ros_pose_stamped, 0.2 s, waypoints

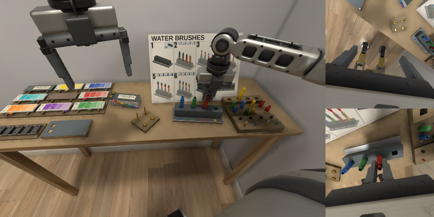R 406 -355 105, 0 0 -100, -47 -88 0, 15. L 403 -15 292, 0 0 -100, 0 -100 0, 110. Camera 114 -33 447, 65 -29 -71, -41 -91 0
right_pose: {position: {x: 0.4058, y: -0.3550, z: 0.1051}, orientation: {x: -0.970, y: 0.242, z: -0.001, w: 0.000}}
right_gripper: {position: 0.0147}
left_pose: {position: {x: 0.4030, y: -0.0154, z: 0.2922}, orientation: {x: 1.000, y: 0.000, z: 0.000, w: 0.000}}
left_gripper: {position: 0.1100}

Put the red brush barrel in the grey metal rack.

right_pose: {position: {x: 0.4058, y: -0.3550, z: 0.1001}, orientation: {x: -0.970, y: 0.242, z: -0.002, w: 0.000}}
right_gripper: {position: 0.0000}
left_pose: {position: {x: 0.4030, y: -0.0156, z: 0.2922}, orientation: {x: 1.000, y: 0.001, z: 0.000, w: 0.000}}
